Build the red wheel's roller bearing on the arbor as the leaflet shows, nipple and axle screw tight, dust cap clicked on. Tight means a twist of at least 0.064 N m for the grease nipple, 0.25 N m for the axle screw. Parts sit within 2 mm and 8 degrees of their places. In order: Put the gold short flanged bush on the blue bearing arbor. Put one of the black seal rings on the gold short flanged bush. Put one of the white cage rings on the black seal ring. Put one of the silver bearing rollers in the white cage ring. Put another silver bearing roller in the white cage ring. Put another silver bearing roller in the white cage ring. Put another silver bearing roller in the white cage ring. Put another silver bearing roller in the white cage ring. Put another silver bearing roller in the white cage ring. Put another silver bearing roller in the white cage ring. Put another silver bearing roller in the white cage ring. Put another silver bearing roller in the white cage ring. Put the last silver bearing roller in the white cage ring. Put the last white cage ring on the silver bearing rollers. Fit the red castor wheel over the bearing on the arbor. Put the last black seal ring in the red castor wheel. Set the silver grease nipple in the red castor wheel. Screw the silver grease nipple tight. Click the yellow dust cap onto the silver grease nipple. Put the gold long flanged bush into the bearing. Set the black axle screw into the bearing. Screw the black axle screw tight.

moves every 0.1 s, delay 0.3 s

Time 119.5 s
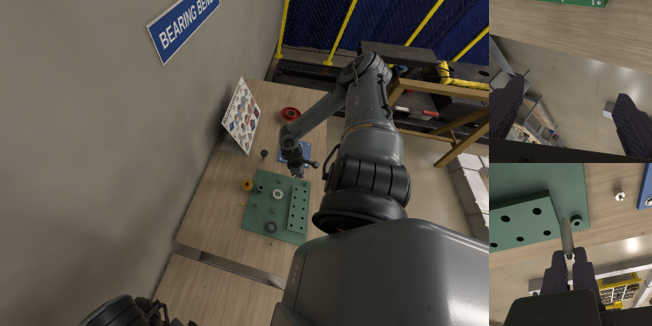C560 R579692348547588499515494599010e584567353 L475632189533576444552535578094e428532172 E434560

R514497563501475488500
R514498562500475486500
R512504553500477486500
R507512536500481488500
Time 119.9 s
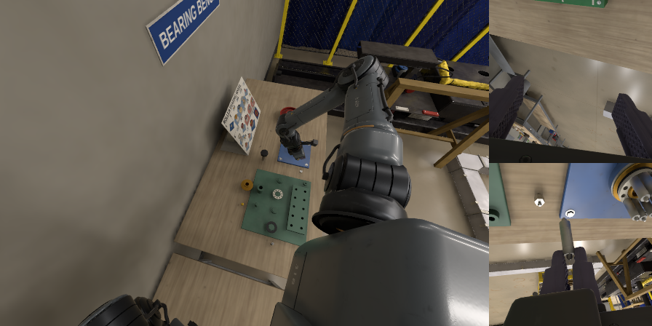C560 R585690373556582516483493598010e585571353 L475632189533576444552535578094e428532172 E434560

R504520518500487491500
R501527506
R500524500
R499512498
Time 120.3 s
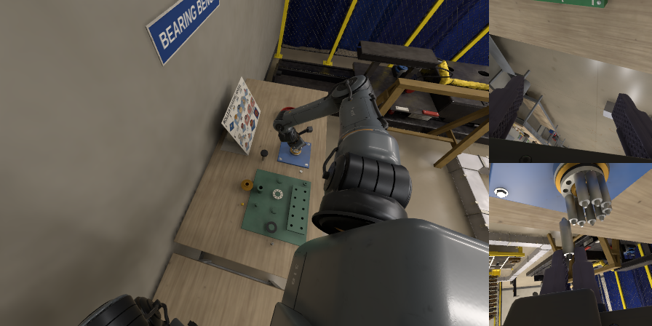C560 R589694390563571531456500590010e585585351 L475632189533576444552535578094e428532172 E434560

hold
hold
hold
R501502501
